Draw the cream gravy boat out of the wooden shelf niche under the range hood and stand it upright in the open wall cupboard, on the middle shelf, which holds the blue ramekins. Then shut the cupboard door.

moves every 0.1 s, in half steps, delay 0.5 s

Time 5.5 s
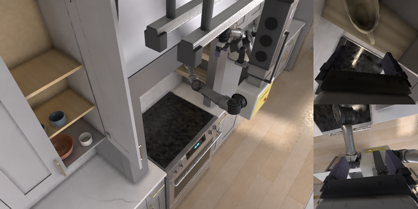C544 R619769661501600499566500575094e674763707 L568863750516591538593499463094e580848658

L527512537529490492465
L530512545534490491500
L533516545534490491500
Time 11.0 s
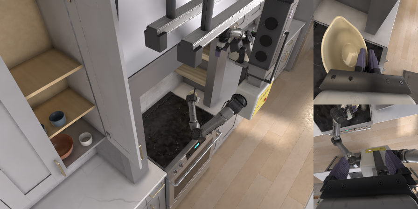C544 R619769661501600499566500575094e674763707 L582904671539566564585500448009e572905570

L523540397500516500500
L523538403500514500500e531440414
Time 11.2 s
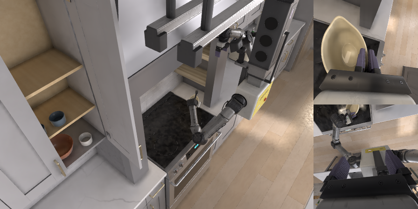C544 R619769661501600499566500575094e674763707 L585909657544566561581499442009e576903553

L522536411498512501500
L519532424498510501500
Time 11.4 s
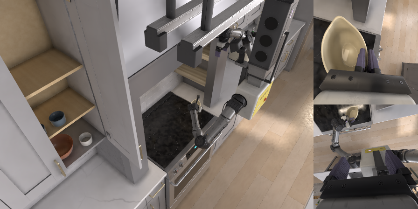C544 R619769661501600499566500575094e674763707 L588914646547566559578500438009e580898541

L514524440501510502500
L507512467
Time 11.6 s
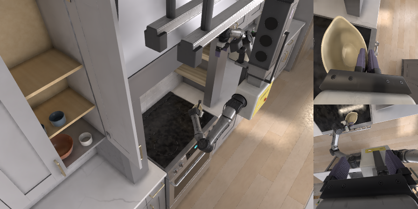C544 R619769661501600499566500575094e674763707 L590918636550566556575500433009e583892530

L503502488
L497498500500500500500
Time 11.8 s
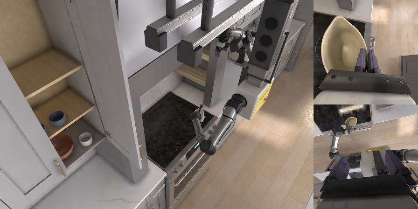C544 R619769661501600499566500575094e674763707 L592921628552566554572500431009e585889526

hold
hold
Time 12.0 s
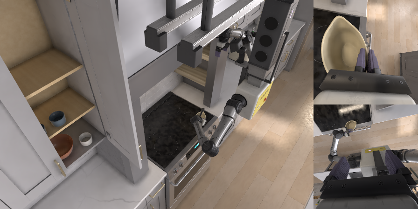C544 R619769661501600499566500575094e674763707 L595925619554566552569500428009e588881517

hold
L500498500501500502500 B500503500
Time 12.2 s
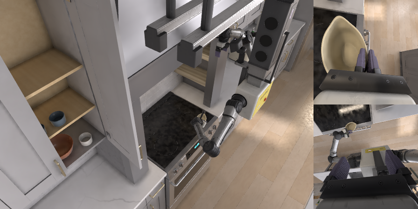C544 R619769661501600499566500575094e674763707 L595926618555566551569500427009e588880516

B500508500
B500514500
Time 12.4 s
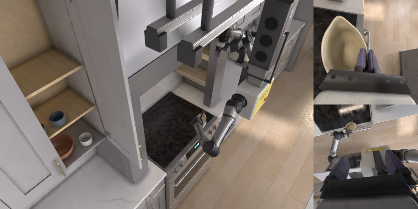C544 R619769661501600499566500575094e674763707 L595926618555566551569499427009e588880516

B500519500
B500525500
B500530501
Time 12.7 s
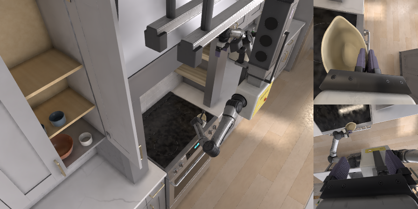C544 R619769661501600499566500575094e674763707 L595926618555566551569499427009e588880516

B500535501
B500540501
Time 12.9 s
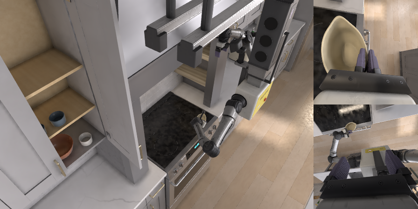C544 R618769661501600499566500575094e673763706 L594926617555566551569499427009e587880515

B500544500
B500549500
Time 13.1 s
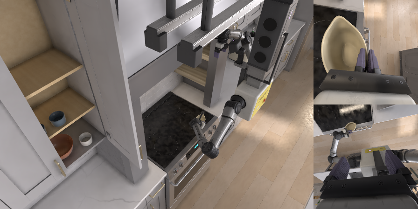C544 R615769657501600499566500575094e669763701 L591926613555567551569499427009e583880511

B500553500
B500557501
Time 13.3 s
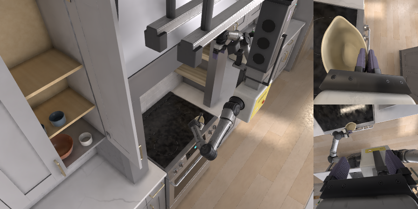C544 R611769653501600499566500575094e666763699 L588926610555567551569499427009e581880508

B500560501
B500564501
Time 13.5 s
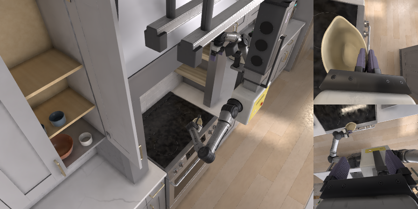C544 R606769647501600499566500575094e661763693 L582926604554567551569499427009e576880502

B501567501
B501570501
